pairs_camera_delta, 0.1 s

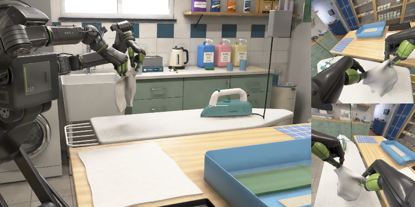R -147 -134 1387, 13 77 62, 95 8 -30, 0, tips 16 39 125, 16 54 126, 7 45 63, -10 43 56, -22 42 51. L -105 -167 1476, -15 99 -1, -87 -13 48, 0, tips 16 -50 124, 15 -65 125, 7 -46 63, -10 -43 56, -22 -42 51. Camera 462, 1 -97 -24

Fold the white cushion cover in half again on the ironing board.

R: position x=+0 y=+0 z=-3 rotation rx=-0.1 ry=+0.1 rz=+0.1 thumb thumb_x=+1 thumb_y=+19 thumb_z=-7 index index_x=+4 index_y=-20 index_z=-8 middle middle_x=+0 middle_y=+0 middle_z=+0 ring ring_x=+0 ring_y=+0 ring_z=+0 little little_x=+1 little_y=-1 little_z=+0 | L: position x=+2 y=-1 z=+2 rotation rx=+0.2 ry=-0.4 rz=-0.1 thumb thumb_x=+1 thumb_y=-14 thumb_z=-6 index index_x=+2 index_y=+16 index_z=-5 middle middle_x=+0 middle_y=+1 middle_z=+0 ring ring_x=+0 ring_y=+0 ring_z=+0 little little_x=+1 little_y=+1 little_z=+1
